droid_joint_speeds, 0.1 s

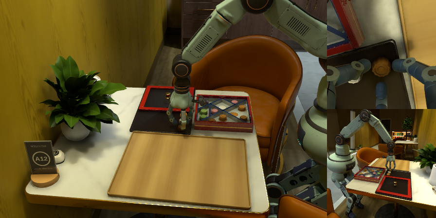R joints -10 40 93 -3 38 -41, 505 95 786, 0 0 -100, 60 80 0, 36, tips 0 -26 147, 23 13 146, -22 13 146. Torso joints 230. Base. Camera 216 1231 1538, 26 -82 -50, -96 -29 -2

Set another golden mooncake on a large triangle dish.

[0.00, 0.05, -0.01, 0.00, -0.05, 0.00, 0.74, 0.000, 0.000, 0.000, 0.000, 0.000, 0.000, 0.000, 0.000, 0.000, 0.000, 0.000, 0.000, 0.00]
